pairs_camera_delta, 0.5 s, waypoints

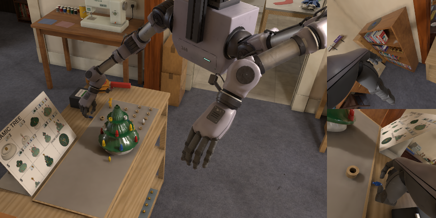R -427 38 1939, -6 83 56, -54 45 -71, 11, tips 16 28 108, 22 65 110, 5 44 74, -11 40 66, -27 37 60. L 103 105 896, -4 80 60, 73 -39 57, 96, tips 15 12 123, 26 -105 124, 5 -106 125, -16 -106 122, -40 -102 103. Base. Camera 2083, 4 -80 -60

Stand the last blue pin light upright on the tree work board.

R: position x=+0 y=+16 z=+9 rotation rx=+0.0 ry=-0.1 rz=+0.0 grip=-1 thumb thumb_x=+0 thumb_y=+0 thumb_z=+0 index index_x=+0 index_y=+0 index_z=+0 middle middle_x=+0 middle_y=+1 middle_z=+0 ring ring_x=+0 ring_y=+0 ring_z=+0 little little_x=+0 little_y=-1 little_z=+0 | L: position x=+0 y=+0 z=+0 | base forward=+0 left=+0 turn_left=+0.0
